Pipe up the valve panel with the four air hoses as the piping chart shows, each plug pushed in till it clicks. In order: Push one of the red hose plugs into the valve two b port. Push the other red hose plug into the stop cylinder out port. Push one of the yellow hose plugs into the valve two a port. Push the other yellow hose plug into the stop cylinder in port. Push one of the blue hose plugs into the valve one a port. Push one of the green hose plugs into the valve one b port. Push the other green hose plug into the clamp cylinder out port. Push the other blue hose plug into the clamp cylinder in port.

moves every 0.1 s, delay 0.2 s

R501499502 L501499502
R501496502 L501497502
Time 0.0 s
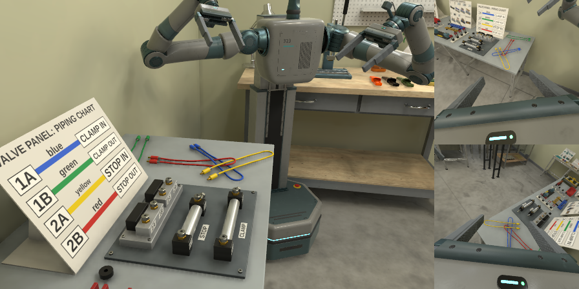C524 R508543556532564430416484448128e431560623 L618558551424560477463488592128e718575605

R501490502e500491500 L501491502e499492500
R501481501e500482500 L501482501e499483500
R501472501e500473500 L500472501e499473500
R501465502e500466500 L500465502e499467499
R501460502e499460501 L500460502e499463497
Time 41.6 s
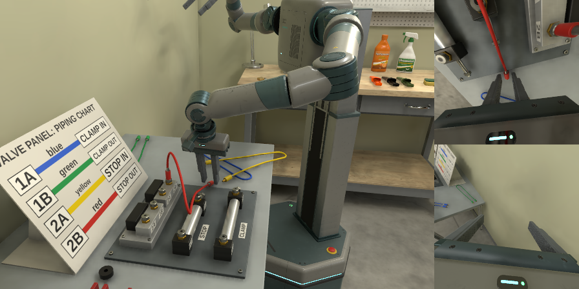C524 R469519682432564464443484580128e532537763 L494635475508597525405500531028e570546449

hold
L501500500500500500472
hold
hold
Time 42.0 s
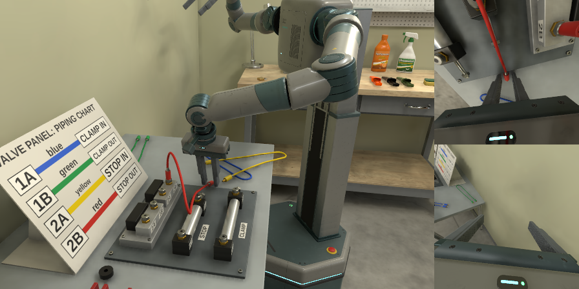C524 R469519682432564464443484580128e532537763 L494636475508597525405500531028e570547449

hold
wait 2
L501491500
L501482500
L500468498
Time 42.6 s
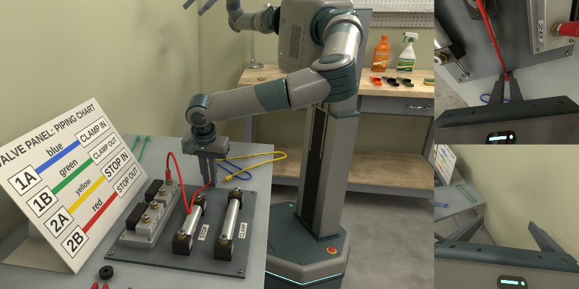C524 R469519682432564464443484580128e532537763 L494635475509597525405501531013e570547449

L500457496
L499445491500501501500
L499436484500503503500e508473494
L497432476500506506500e513470493
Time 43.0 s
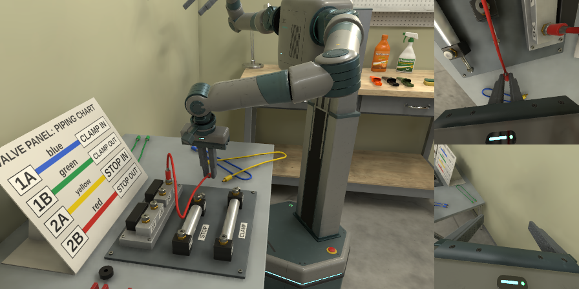C524 R469519682432564464443484580128e532537763 L494624474508597525405500531013e572542448

L496433469501510510500
L494438460500515515500
L492443453500518519500
L491452444498520522500
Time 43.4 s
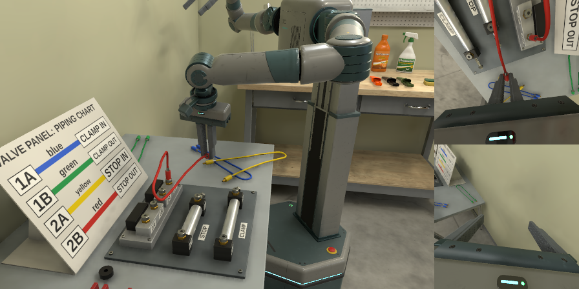C524 R469519682432564464443484580128e532537763 L492604465501597525408491539013e576534445

L489460437497522523500
L488469432495523524500
L487477429494523525500
L487486428492523526500
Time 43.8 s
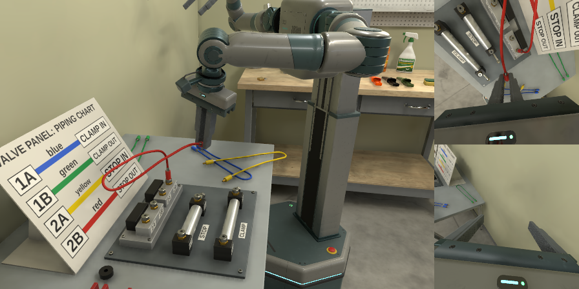C524 R469519682432564464443484580128e532537763 L489590447484596525424472559013e583531444

L488493429490523526500
L488500431488522526500
L489505434487521526500e503509501
L489510440485521526500
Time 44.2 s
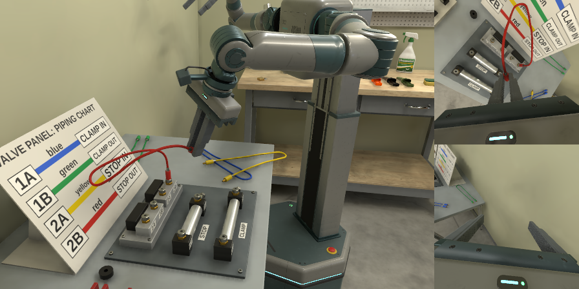C524 R469519682432564464443484580128e532537763 L484587425465590524451460578013e586532443

L490514445484520526500
L491518453482520526500
L493520459481519526500
L494522467480518525500
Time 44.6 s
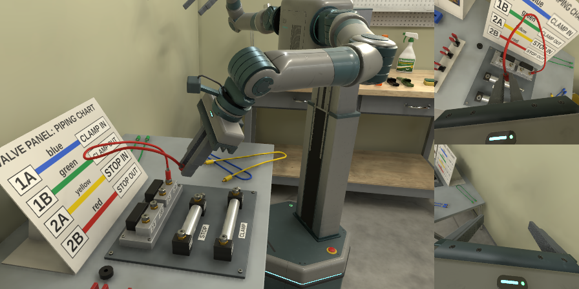C524 R469519682432564464443484580128e532537763 L481591407446581521481464591013e586536444

L496524474480517525500
L497526482479515524500
L499529489479514522500
L501532498483510517500
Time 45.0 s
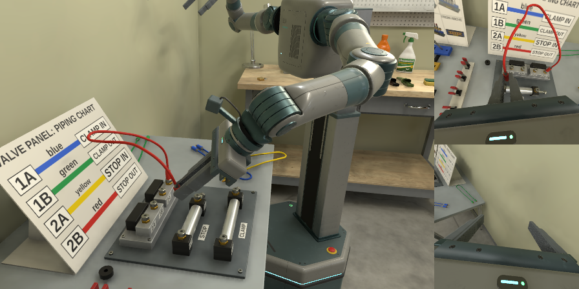C524 R469519682432564464443484580128e532537763 L478598398430569518507482598013e588545444

L502534505488506512500
L503531509
L503525510
L502515508499501501500
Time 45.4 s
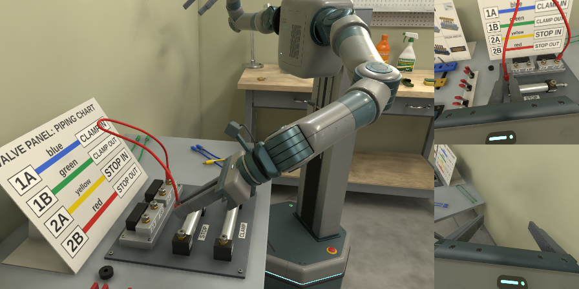C524 R469519682432564464443484580128e532537763 L478609398421560515517499598013e593553445

L502508506
L501503504
L501501502
hold
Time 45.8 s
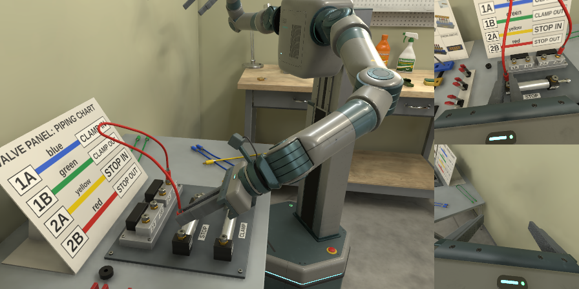C524 R469519682432564464443484580128e532537763 L479613400421559515518500598013e595555445

hold
hold
hold
hold
L501498502
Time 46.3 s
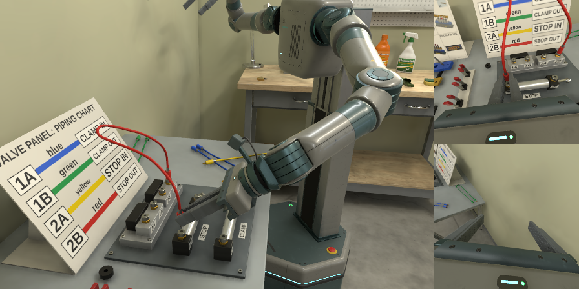C524 R469519682432564464443484580128e532537763 L479613400421559515518500598013e594555445

hold
hold
hold
hold
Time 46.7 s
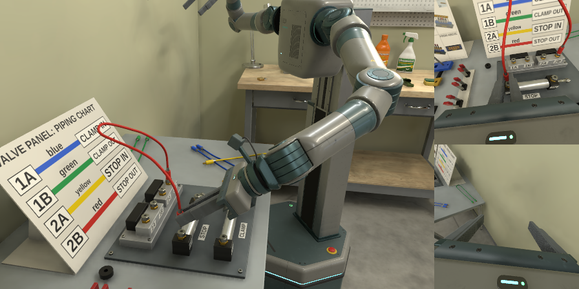C524 R469519682432564464443484580128e532537763 L479613400421559515518500598013e595555445

L501501501500500501500
L501504501500500502500
L501506501
L501507501
L501508500
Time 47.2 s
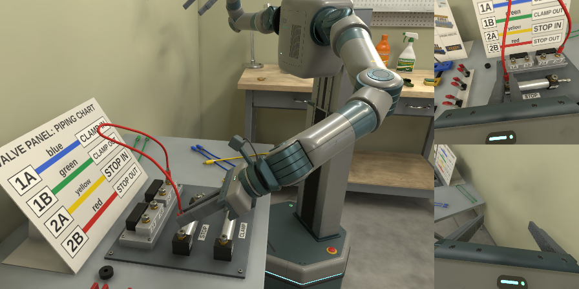C524 R469519682432564464443484580128e532537763 L479614400420558515518500598013e595556446

L501508500
hold
hold
hold
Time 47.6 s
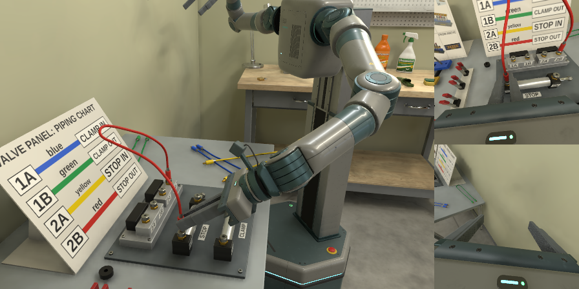C524 R469519682432564464443484580128e532537763 L479617400420558515518500598013e594557446

hold
L501505502500500499500
L501509502
L501514502500500498500
L502518503500500497500
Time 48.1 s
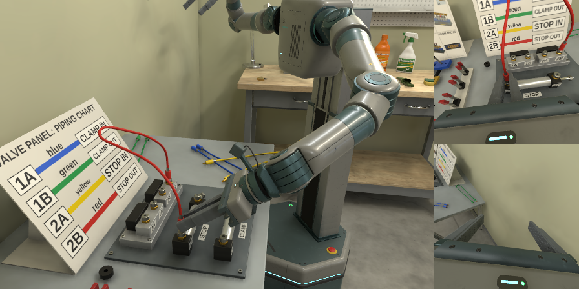C524 R469519682432564464443484580128e532537763 L479617400420558514518500598013e594558446

L502517503
hold
hold
hold
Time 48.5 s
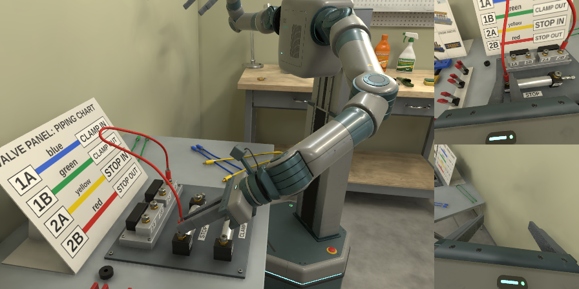C524 R470519682432564464443484580128e532537763 L479619400419558513517501599013e593559447

hold
L502506503
L502502503
L502500503
L502500503500501497515
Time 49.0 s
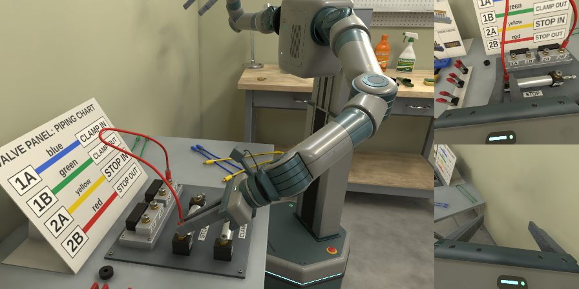C524 R469519682432564464443484580128e532537763 L479619400420558514517501599013e593559447

hold
hold
hold
L502496500
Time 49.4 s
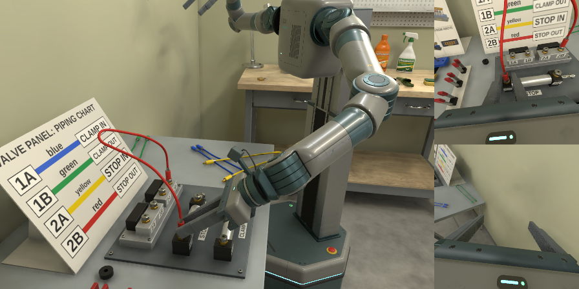C524 R469519682432564464443484580128e532537763 L479620401421560514518500598028e594558446

L507493499
L514488498
L525481497
L534474498501499499500
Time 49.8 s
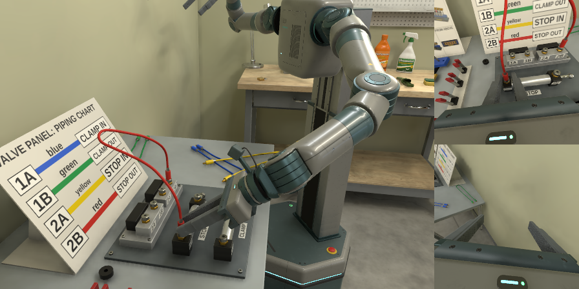C524 R469519682432564464443484580128e532537763 L480619400421560514518500598028e595557446

L537472507502494497500
L537473519503489493500
L534477531503486491500
L530482540503485491500
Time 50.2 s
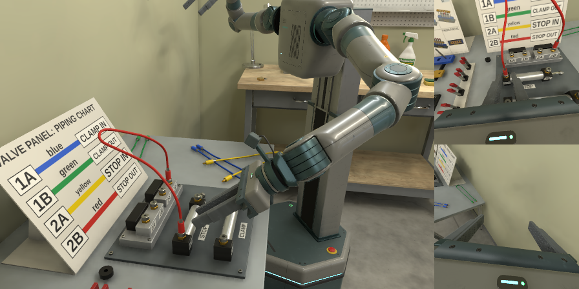C524 R470519682432564464443484580128e532537763 L491611401423562511513499599028e609548443

L525486546503485492500
L520489550503485492500
L517491552503486493500
L515492554503486494500
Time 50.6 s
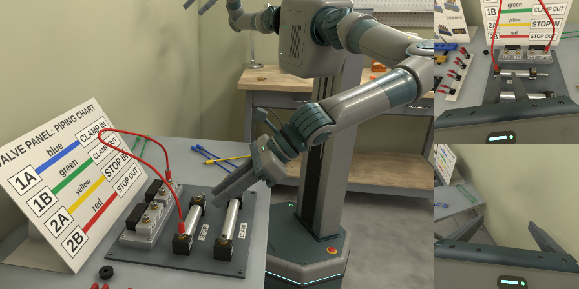C524 R469519682432564464443484580128e532537763 L499606414428570500496496600028e624536443

L515495557503486494500
L514496560503485494500
L512498564502484494500
L511500567502483494500
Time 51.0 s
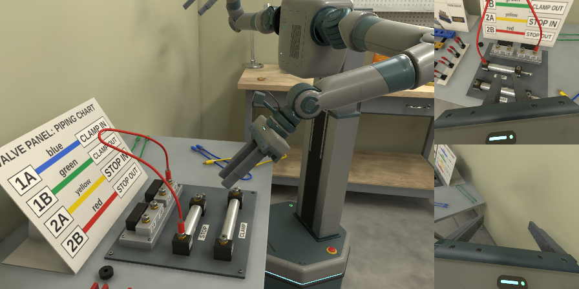C524 R469519682432564464443484580128e532537763 L504605431434575492481494598028e630531444

L510502569501482494500
L510505571501481495500
L509509571501481495500e460525495
L507513570500479495500e446535495
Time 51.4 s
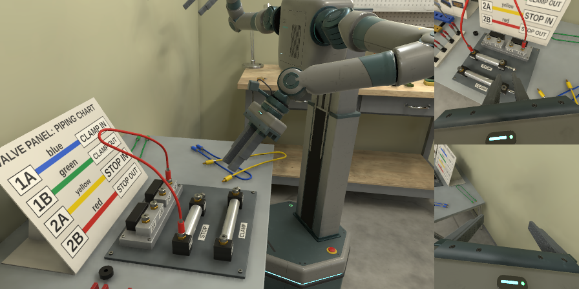C524 R469519682432564464443484580128e532537763 L507606452442579481463495593028e626533443

L503519566500478495500
L499526562499476495500
L499532553499477495500e418555512
L501535543499481496500e431547515
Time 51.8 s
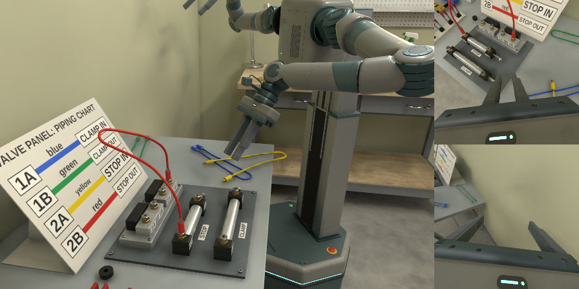C524 R469519682432564464443484580128e532537763 L509611473452582469442497582028e608546443

L504532530499488497500
L506527519
L506520510
L504512504500499500500
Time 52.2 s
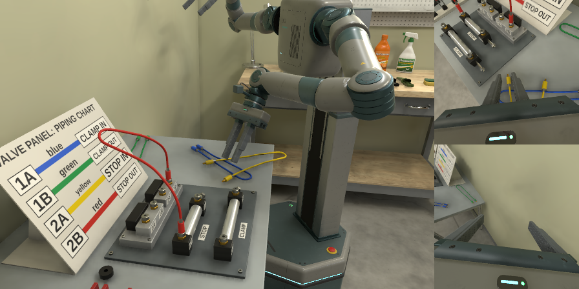C524 R469519682432564464443484580128e532537763 L509622485460583461430500571028e591558447

hold
hold
L501501500
hold
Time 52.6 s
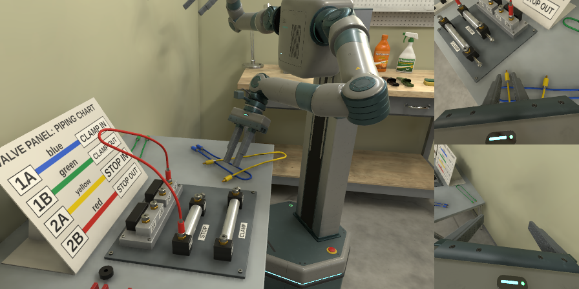C524 R469519682432564464443484580128e532537763 L510625486461583461429500571028e590560448

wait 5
L501500499
hold
hold
hold
L499507498501501499500
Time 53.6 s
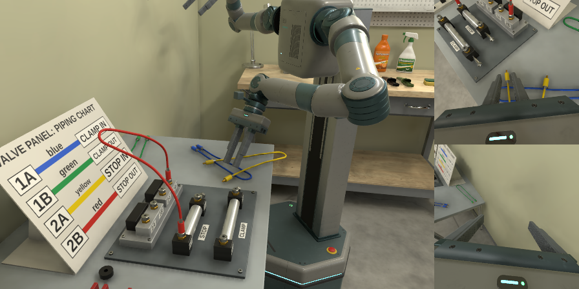C524 R469519682432564464443484580128e532537763 L510625485461583461429500571028e591560448

L498515496502502498500
L496523494
L495526493501502499500
L496523494
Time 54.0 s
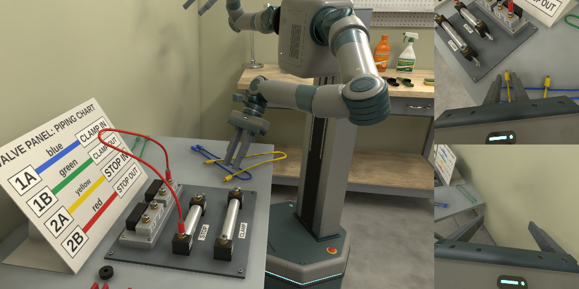C524 R469519682432564464443484580128e532537763 L509629485462584462430500572028e591561448

L497517496
L499510497
hold
L501502499
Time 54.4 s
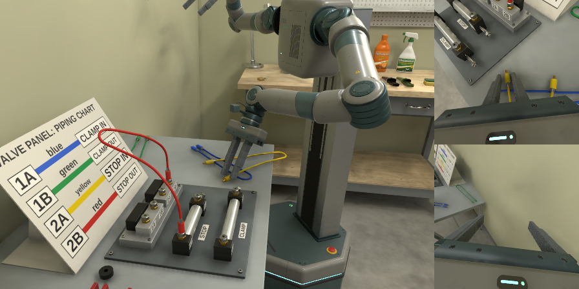C524 R469519682432564464443484580128e532537763 L507635483462585463431500572028e592563448

hold
L501500500
L501500500500500500472
hold
hold
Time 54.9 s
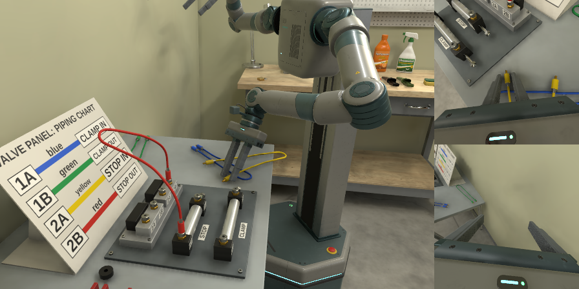C524 R469519682432564464443484580128e532537763 L507636483462585463431500572028e592563448

hold
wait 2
L501492498
L501483495500501500500
L502471487499504499500
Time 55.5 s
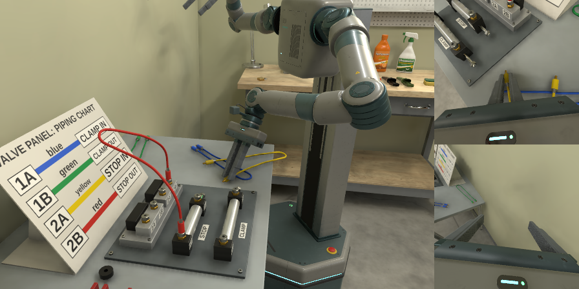C524 R469519682432564464443484580128e532537763 L507636483462585463431500572013e592563448

L502463479497509498500
L502459473493517496500
L501460471490525494500
L499462470488530493500
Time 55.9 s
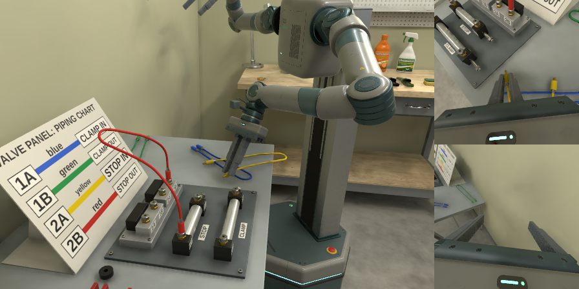C524 R469519682432564464443484580128e532537763 L508628479461584464435503576013e596556446

L498465471487532492500
L496467471486532492500
L495469472485532493500
L493470472485533493500
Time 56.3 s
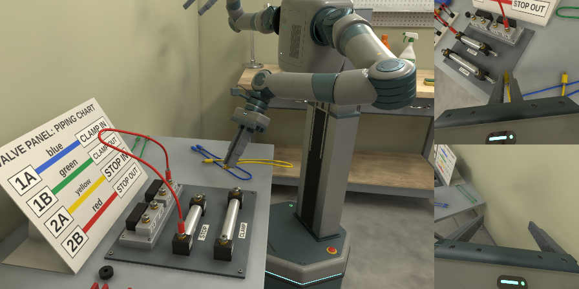C524 R469519682432564464443484580128e532537763 L507616470456583466462517591013e605546443

L492471472484533493500
L491472473484532493500
L489473474483532494500
L488474475483532494500
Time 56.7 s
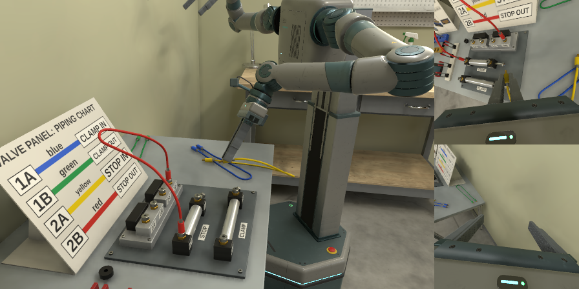C524 R469519682432564464443484580128e532537763 L505607461451581468497534594013e612539442

L486476476482532494500
L484478478482532495500
L483479479482531495500e502490499
L482481481481531495500
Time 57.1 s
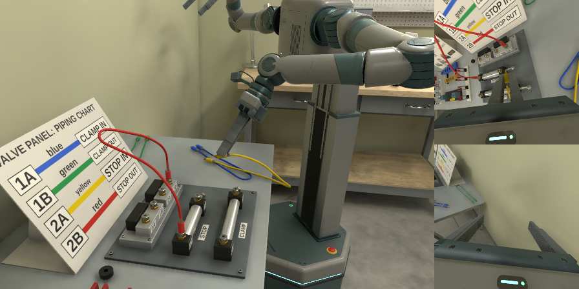C524 R469519682432564464443484580128e532537763 L500600453446579471530550581013e615536442

L481483482480531495500
L480485484480531495500
L479487486479530496500
L478489488479530496500
